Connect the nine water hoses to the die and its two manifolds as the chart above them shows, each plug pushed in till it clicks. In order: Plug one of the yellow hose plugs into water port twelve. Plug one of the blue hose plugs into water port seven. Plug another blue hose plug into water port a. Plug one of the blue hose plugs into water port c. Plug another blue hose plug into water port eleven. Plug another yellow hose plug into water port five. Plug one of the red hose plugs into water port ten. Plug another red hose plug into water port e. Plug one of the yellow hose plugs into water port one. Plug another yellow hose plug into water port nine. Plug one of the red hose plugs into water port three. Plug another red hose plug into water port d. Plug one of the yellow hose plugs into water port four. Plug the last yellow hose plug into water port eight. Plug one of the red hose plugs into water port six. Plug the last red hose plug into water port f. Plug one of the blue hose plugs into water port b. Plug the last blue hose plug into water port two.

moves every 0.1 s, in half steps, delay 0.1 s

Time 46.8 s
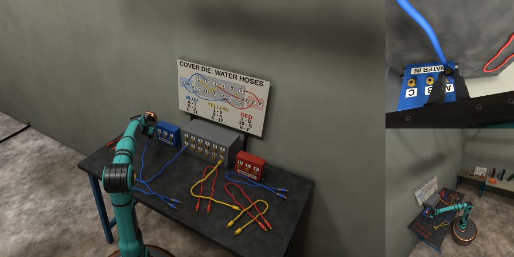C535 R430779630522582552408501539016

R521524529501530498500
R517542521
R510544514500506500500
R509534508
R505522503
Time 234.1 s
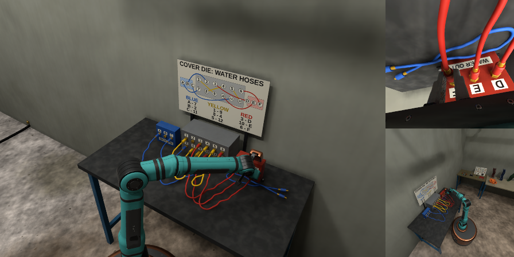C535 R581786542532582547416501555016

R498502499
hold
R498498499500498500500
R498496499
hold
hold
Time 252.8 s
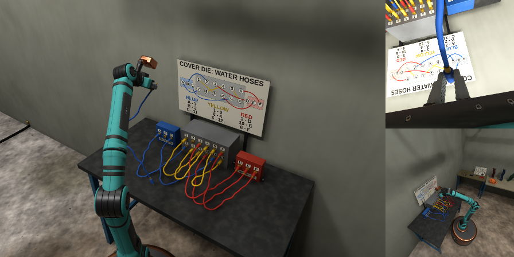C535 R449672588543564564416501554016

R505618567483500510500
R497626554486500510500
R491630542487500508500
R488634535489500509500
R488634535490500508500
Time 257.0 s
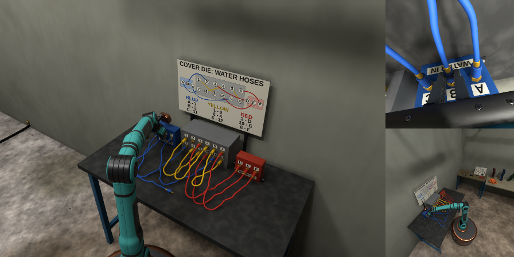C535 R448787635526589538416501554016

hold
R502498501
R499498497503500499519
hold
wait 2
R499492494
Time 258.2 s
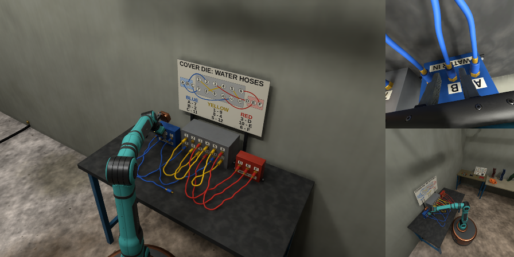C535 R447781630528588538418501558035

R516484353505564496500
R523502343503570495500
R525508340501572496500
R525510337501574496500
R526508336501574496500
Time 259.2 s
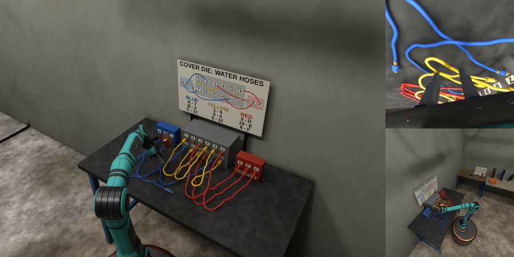C535 R455781567553585500500500600035

R524508342496572495500
R520520361495564497500
R515530386495552497500
R508540428497534498500
R503542463
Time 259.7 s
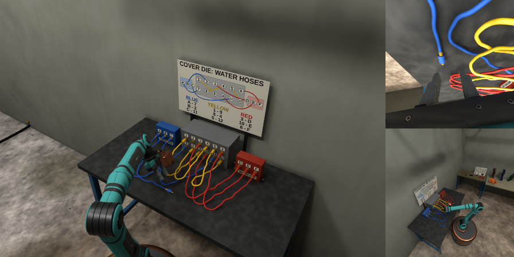C535 R460785534549583472549500587035

R501530488
hold
hold
R499500497
hold
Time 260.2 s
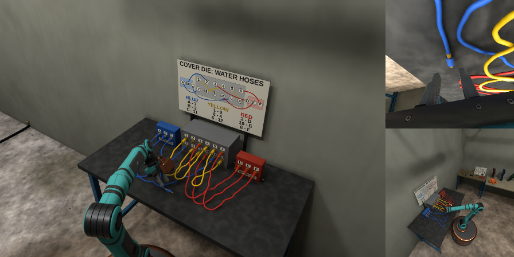C535 R460790531548582469553501585035

hold
R509510494498502499500
R520524489497506498500
R526536487498508496500
R526542487498508496500
R518542491
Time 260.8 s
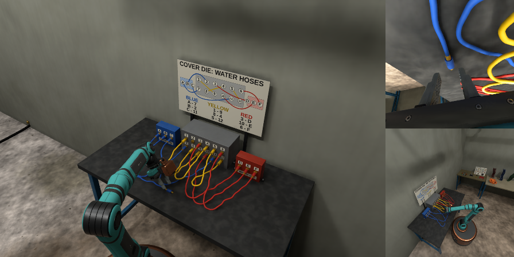C535 R463794529548581467556501583035

R512538494498504499500
R505532496
R501524498
R499514497
R499506497
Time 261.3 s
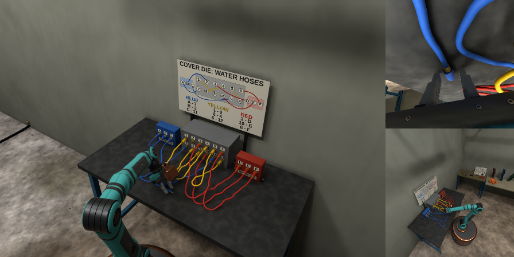C535 R465802529548581465558501581035

hold
R499498497500500500464
R498498499
hold
hold
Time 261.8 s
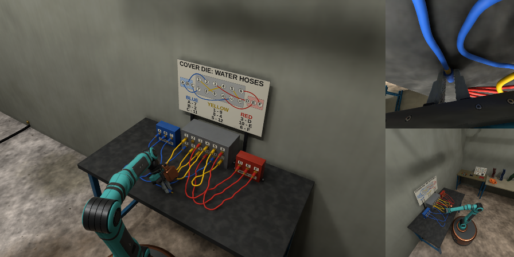C535 R465802529548581465558501581017

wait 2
R501478498
R502456501501496498500
R506422512501486498500
R512400528502472501500
R520386545502456501500
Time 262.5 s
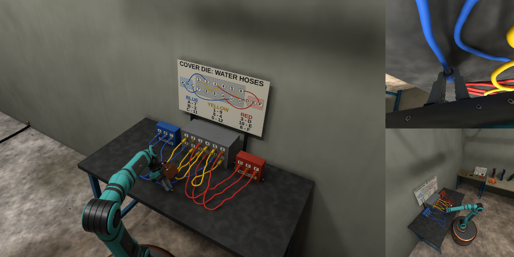C535 R466797529549580466556501583016

R525386559500444500500
R530398569501438498500
R532412578501434498500
R535434587502434501500
R535452597502434501500
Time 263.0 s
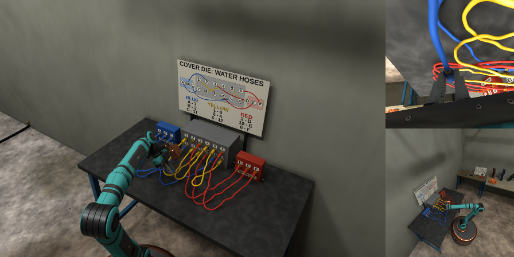C535 R471775542557581487521502598016

R538472607502434501500
R538484614503432499500
R540492615503432499500
R538494614502432501500
R538492611502434501500
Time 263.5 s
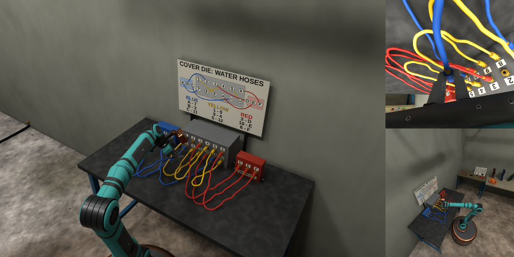C535 R479768565556582514472502596016

R537488605502434501500
R532484598503436502500
R531482589502436501500
R528492580502442501500
R527510570502452501500
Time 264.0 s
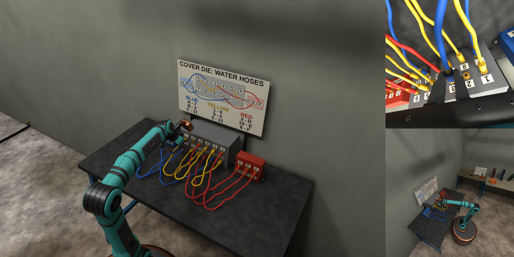C535 R487766590540583540428502569016

R521530551502468501500
R515546535502482501500
R509548518
R505540511
R502524504
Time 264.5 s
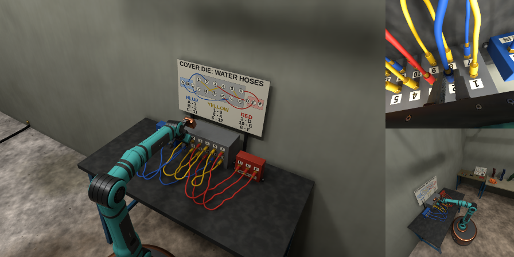C535 R491772599531583547416501554016

hold
hold
hold
R500498500
R502498504
R505498506
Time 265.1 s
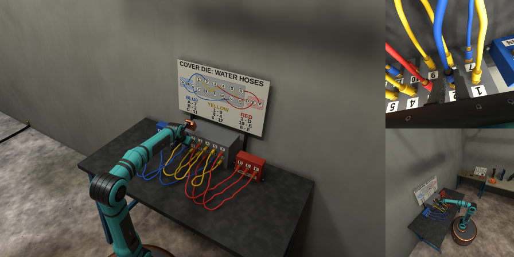C535 R491775600531583547416501554016

R506498509
R506498509
R508498510
R508498510
R508496510
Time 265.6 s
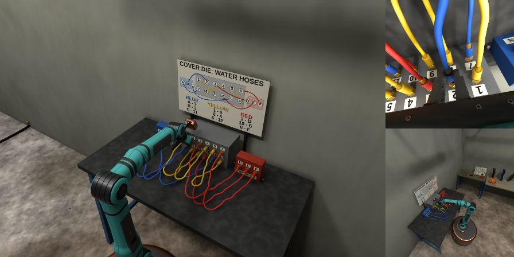C535 R493776602531583547416501554016

R506496512
R506496512
R509498511
R509498511
R510498514
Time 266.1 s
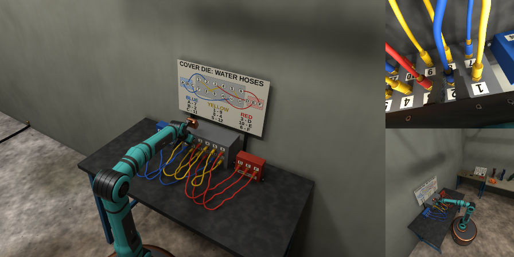C535 R494775604531583547416501554016

R510498514
hold
hold
R503498502
R501498498501500498519
R499498497
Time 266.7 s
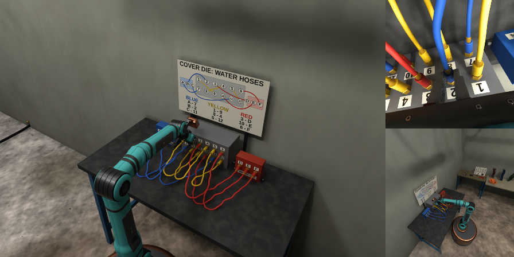C535 R495775605530583546416501554016

hold
R498498496
R497494493
R494478488
R487454477
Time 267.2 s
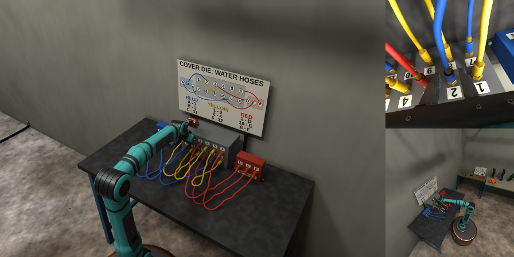C535 R495775605531583546416501554035

R477428448
R470412421499500502500
R464406393495500504500
R461406376494500505540
R461406369492500504540
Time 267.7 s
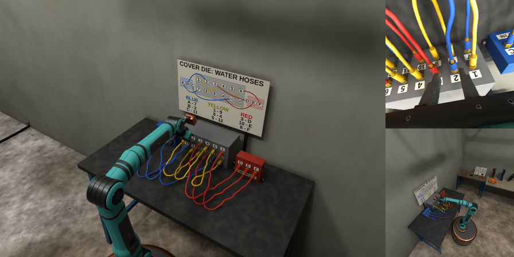C535 R490762593530584546416501554035

R461404366492500504540
R463410377492500504540
R467422392492500504528
R475440417
R480456438495500504500
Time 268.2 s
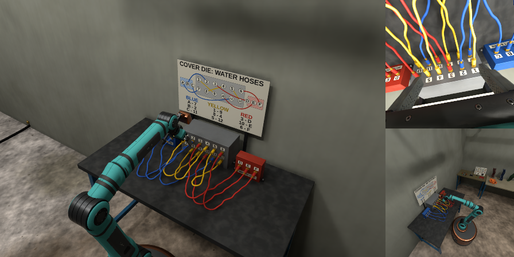C535 R483743567528587542416501554109

R489474463
hold
hold
R499498497
hold
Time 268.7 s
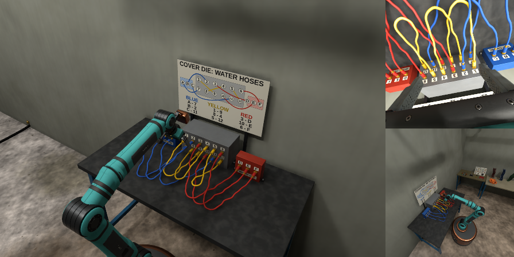C535 R480737559526588540416501554109

hold
R500506517501500498460
R499518540502500497460
R499538575505500496460
R499552601507500497460
R499564621508500496473
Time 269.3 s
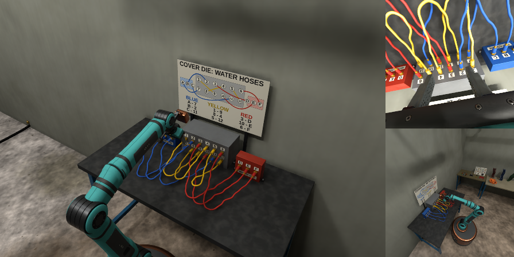C535 R480741567528587541416501554051

R497570634508500496500
R497568639509500494500
R495566635508500496500
R496562616508500496500
R500562592507500497500
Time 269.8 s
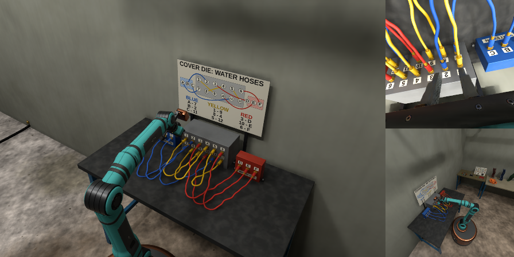C535 R480756596531584545416502554034

R502556560
R506546531
R504528512
hold
R500502500
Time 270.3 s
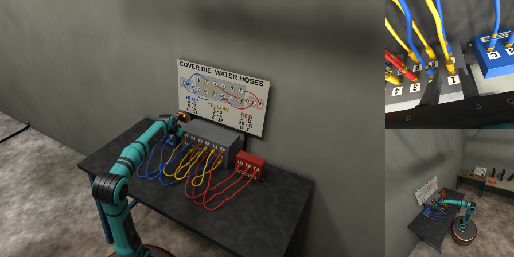C535 R481766606531583547416501554034

hold
hold
hold
R508508510
R514520522501500498500
R516532526
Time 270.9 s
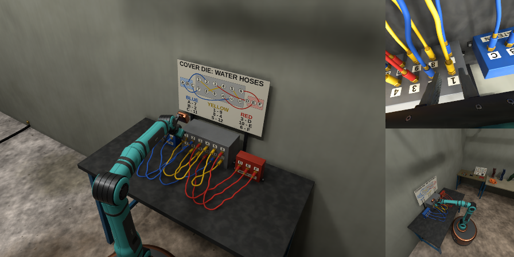C535 R481767607531582547416501554034

R512538521
R506532512503500499500
R502528504
R500516500
hold
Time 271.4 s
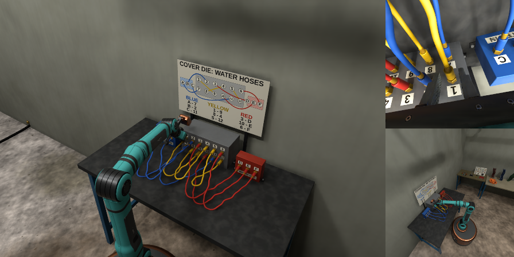C535 R483775611532582548416501554034

hold
R499498497500502500466
hold
hold
R500498500
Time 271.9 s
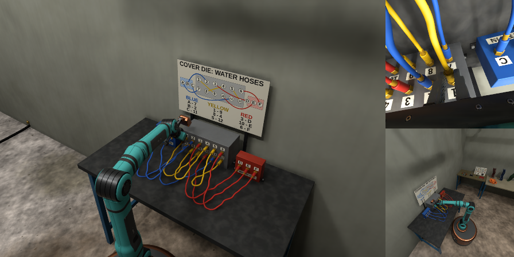C535 R483775611532582548416501555017

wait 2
R500498500500498500500
hold
R500498500499498502500
R502498504
R504498505
R508498510
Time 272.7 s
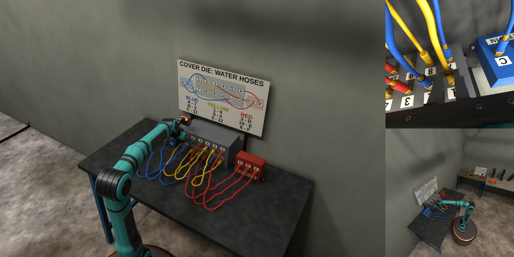C535 R483775611531582547416501554016

R510500514
R510500517
R510500514
R501498498501500498500
R501500498
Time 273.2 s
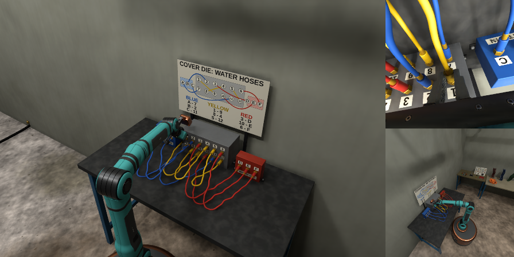C535 R484775612530584546416501554016

hold
hold
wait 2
R501500498502500497500
R501500498502500497519
hold
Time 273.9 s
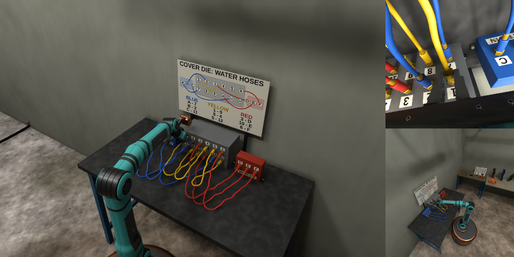C535 R484775612531583547416501554016

R499498497
hold
R498494496
R494480491
R488462482
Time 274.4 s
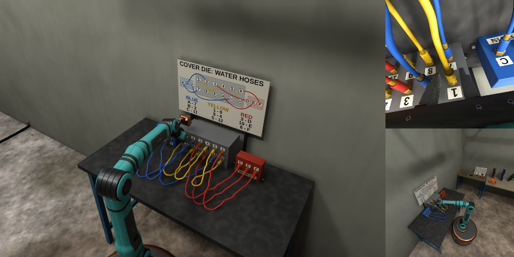C535 R484775611532582547416501554035

R484438460
R484422435499500502500
R488418404496500502500
R493420386495500504540
R497422374495500504540
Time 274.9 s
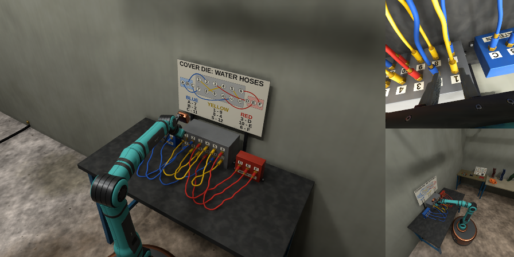C535 R481763602531583547416501554035

R496420371494500505540
R496420371492500504540
R496422376493500503528
R495432387493502503500
R496442403
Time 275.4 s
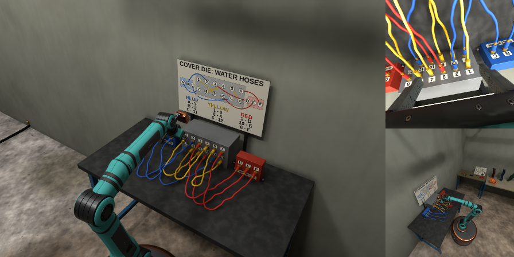C535 R480747575529585543416501554110

R498456426496500502500
R500466444496500502500
R499480466
hold
R499496494
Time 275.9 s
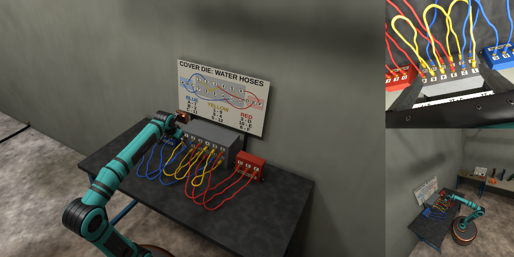C535 R480738560527587541416501554110

hold
hold
hold
hold
hold
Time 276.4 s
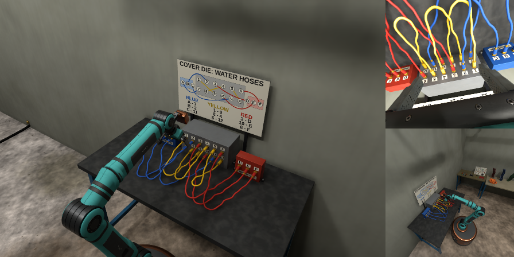C535 R480738559527587541416501554110

hold
hold
hold
hold
hold
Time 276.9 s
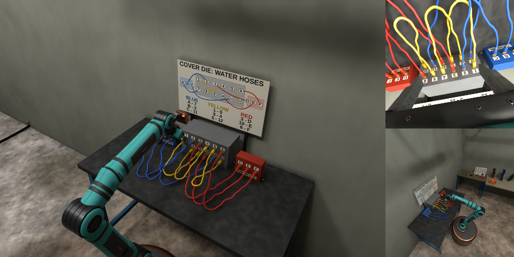C535 R480738559527587541416501554110

done
